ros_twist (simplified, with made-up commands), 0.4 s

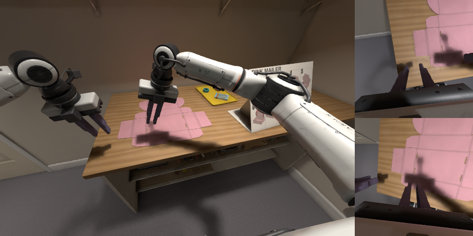R 540 -8 932, 11 29 -95, -3 -95 -29, 17. L 532 187 924, 20 -8 -98, -2 -100 8, 37. Base. Head -14 40. Camera 153 -21 1259, 74 -19 -65, -25 -97 0

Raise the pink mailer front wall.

right_twist: {linear: {x: 0.172, y: -0.149, z: -0.055}, angular: {x: 0.46, y: -0.15, z: -0.11}}
right_gripper: {position: 0.000}
left_twist: {linear: {x: 0.091, y: -0.181, z: -0.048}, angular: {x: -0.01, y: 0.02, z: -0.05}}
left_gripper: {position: 0.000}
cmd_vel: {linear: {x: 0.000, y: 0.000}, angular: {z: 0.000}}
head: {pan: 0.00, tilt: 0.00}
